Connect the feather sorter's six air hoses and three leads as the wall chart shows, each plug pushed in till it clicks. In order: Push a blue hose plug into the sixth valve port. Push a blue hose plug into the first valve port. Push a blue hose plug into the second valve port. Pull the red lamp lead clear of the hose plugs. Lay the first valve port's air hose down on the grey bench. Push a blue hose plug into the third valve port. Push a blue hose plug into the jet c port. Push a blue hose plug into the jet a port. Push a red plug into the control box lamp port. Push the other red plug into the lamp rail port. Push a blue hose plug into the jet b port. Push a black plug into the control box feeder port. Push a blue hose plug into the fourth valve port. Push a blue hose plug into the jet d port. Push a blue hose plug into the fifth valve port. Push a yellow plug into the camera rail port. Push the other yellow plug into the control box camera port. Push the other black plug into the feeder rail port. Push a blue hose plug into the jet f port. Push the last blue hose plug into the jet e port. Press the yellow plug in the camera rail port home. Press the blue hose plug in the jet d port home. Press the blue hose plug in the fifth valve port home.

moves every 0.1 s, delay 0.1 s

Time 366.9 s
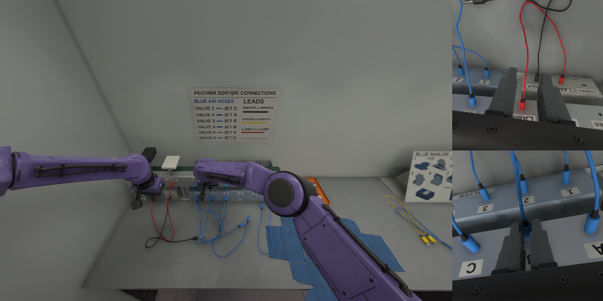C538 R483656368500593537400500500013e537571296 L432637336502599512400501509030e398536267 E500538

hold
hold
R500500504
R500500505
R500500506
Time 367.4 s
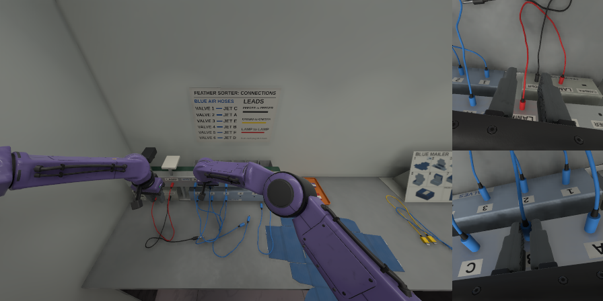C538 R483656369500593536400500500013e537572296 L432637336502599512400501509030e398536267 E500538

R500500507
R500500508
R500500508
R500500509
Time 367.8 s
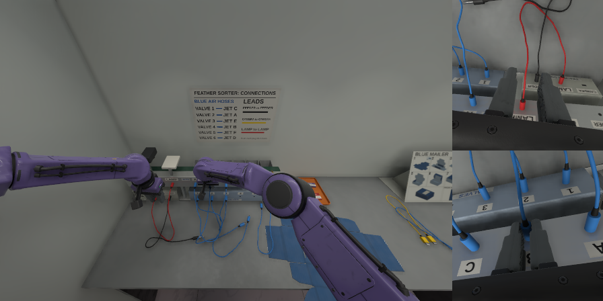C538 R482656370500593536400500500013e537573297 L432637336502599512400501509030e398536268 E500538

R499500508
hold
hold
hold
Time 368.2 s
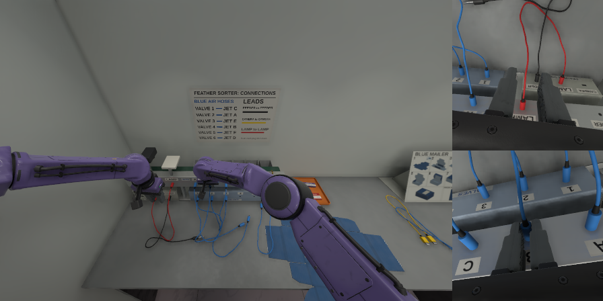C538 R482656371500593536400500500013e536574297 L431637336502599512400501509030e398536268 E500538

hold
hold
R500500504502500501500
R500499502
R500500500
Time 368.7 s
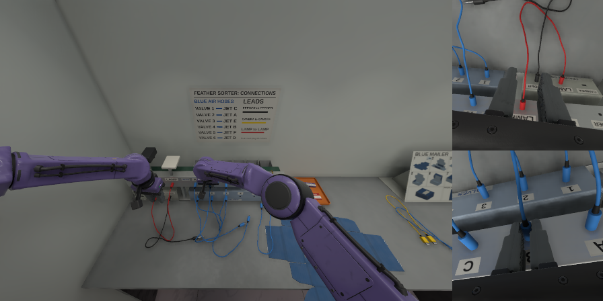C538 R482656370500593536400499500013e536574297 L432637336502599512400501509030e398536268 E500538

R500500498
R499500497
R499500495
hold
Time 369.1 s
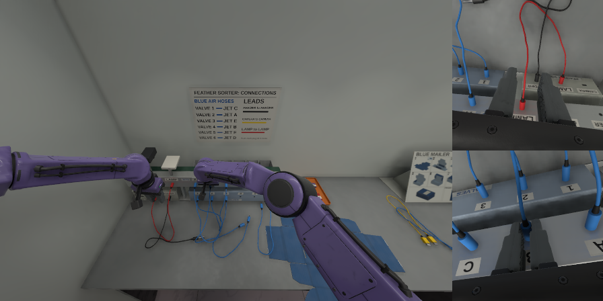C538 R483656369499593538400499500013e537571296 L432637336502599512400501509030e398536267 E500538

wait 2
R500500496
R500500497499500500514
R500500498499500500513
hold
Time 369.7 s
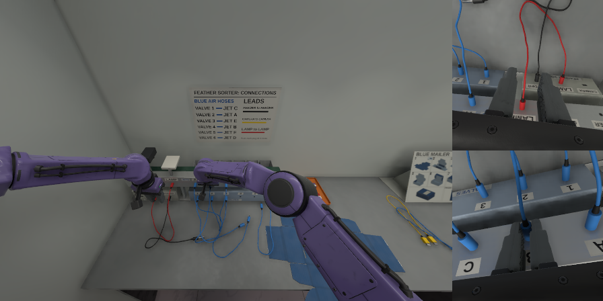C538 R483657369499593538400499500024e537571296 L432637336502599512400501509030e398536267 E500538

hold
R500499500
R500494497
R500487493
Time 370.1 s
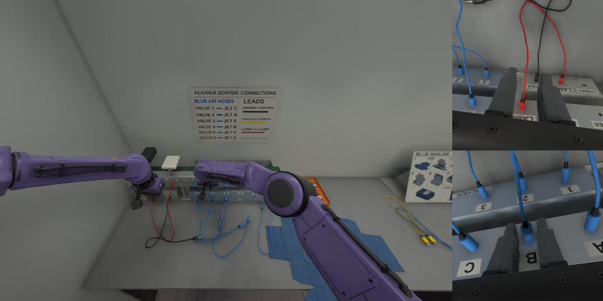C538 R483656369499593537400499500026e537571296 L432637336502599512400501509030e398536267 E500538

R501479488
R505476483499501500500e512471498
R515480477498505500500
R525487472497509500500
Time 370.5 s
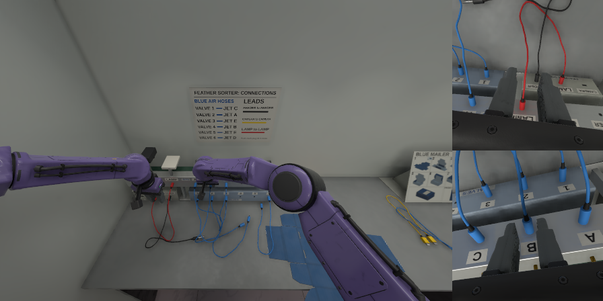C538 R483650365499593538400499501026e540563295 L432637336502599512400501509030e398536267 E500538

R534493471497512500500
R537496472497514500500e519469493
R538497472497516499500
R536498473497517499500
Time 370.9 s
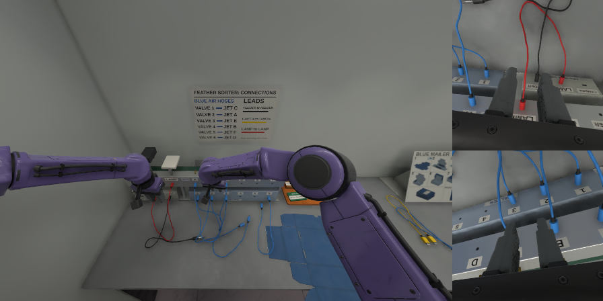C538 R494646355503594535401499514026e546550293 L432637336502599512400501509030e398536267 E500538

R533502475498518499500
R531507477499518499500
R528514479500519499500e497491494
R526520480500519499500
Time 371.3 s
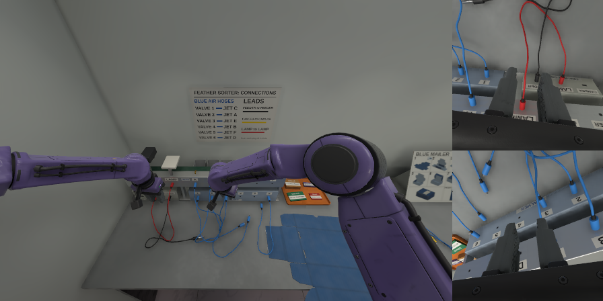C538 R506647346511594531406500535026e549541289 L432637336502599512400501509030e398536267 E500538

R524527483501518499500
R522531485501518499500e489509503
R519535486501518499500e492517508
R516538488501518499500e496524512
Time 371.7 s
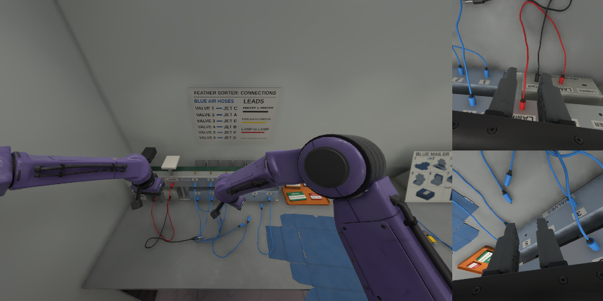C538 R515656340519594529417500555026e545542288 L432637336502599512400501509030e398536267 E500538

R514542491501518499500e496530514
R511544494500517500500
R508545496500516500500
R505544498500514500500e493539511
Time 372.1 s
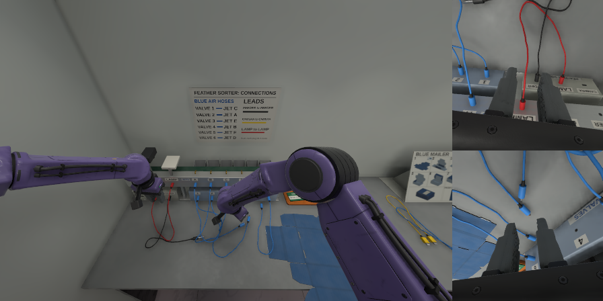C538 R520671336526593524432500573026e544552293 L432637336502599512400501509030e398536267 E500538

R503539498501512500500e500538511
R502533498501509500500
R501525499500506500500
R500518499500504500500
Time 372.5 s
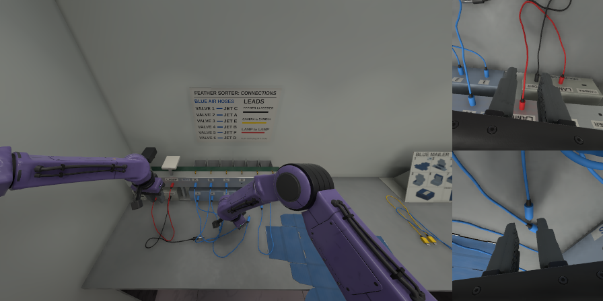C538 R521686335530593520445500583026e542566297 L432637336502599512400501509030e398536267 E500538

R500510500
hold
hold
hold
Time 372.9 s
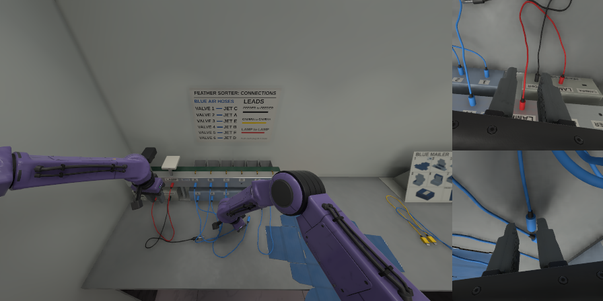C538 R521691335531593519448500585026e541570297 L432637336502599512400501509030e398536267 E500538

R501501500500501500496
R502503501500502500500
R503507502500504500500
R503509504501504500500
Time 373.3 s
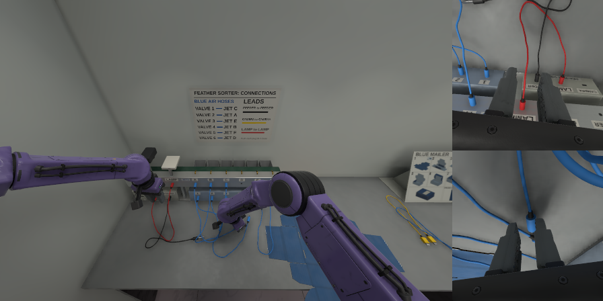C538 R521691335531593518449500586022e541571297 L432637336502599512400501509030e398536267 E500538

R503510504501505500500
R502509504501505500500
R501507503500504500500
R501505502500503500500
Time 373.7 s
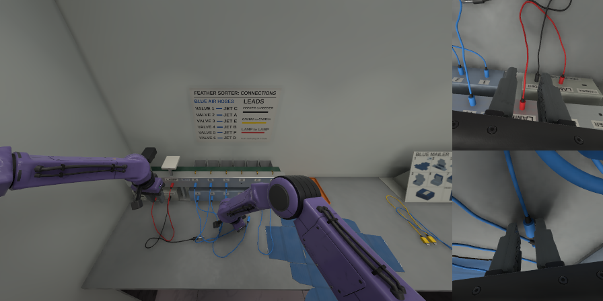C538 R522695336532593517455500589022e540575297 L432637336502599512400501509030e398536267 E500538

R501503501
hold
hold
R500500500500500500478
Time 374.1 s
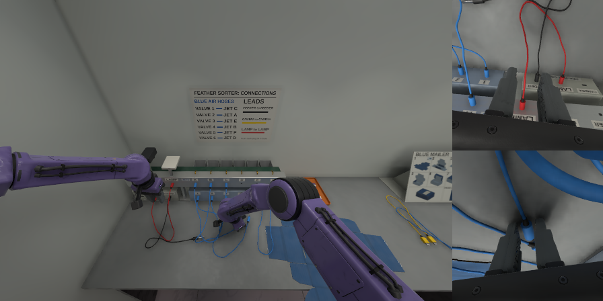C538 R523696337533593516456500590022e540577298 L432637336502599512400501509030e398536267 E500538

hold
hold
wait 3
R500496500500497500500
R500492501500495500500
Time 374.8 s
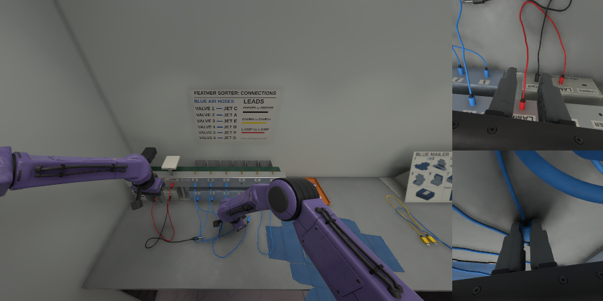C538 R522696337533593516456500590013e540577298 L432637336502599512400501509030e398536267 E500538

R500486503501492500500e506486501
R500482504500489500500
R500483505500487500500
R501486507500485500500
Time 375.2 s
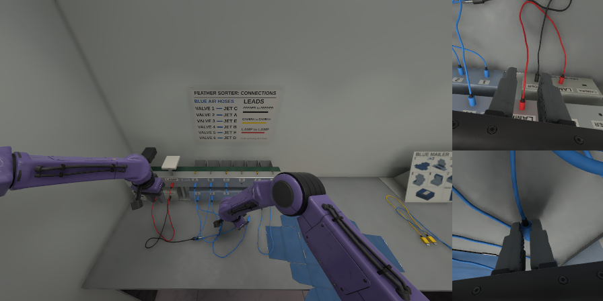C538 R523691338531593520446499584013e542572298 L432637336502599512400501509030e398536267 E500538

R500491508500484500500
R500493508500484500500
R500495508500485500500
R500496507500485500500
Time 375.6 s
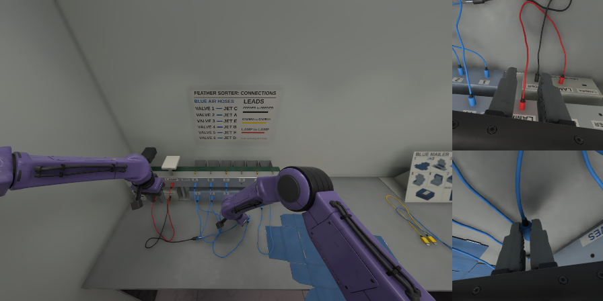C538 R523687341526593526431499572013e544568298 L432637336502599512400501509030e398536267 E500538

R500496508500484500500
R500496509500484500500e510497502
R500497510500484500500
R500498510500484501500
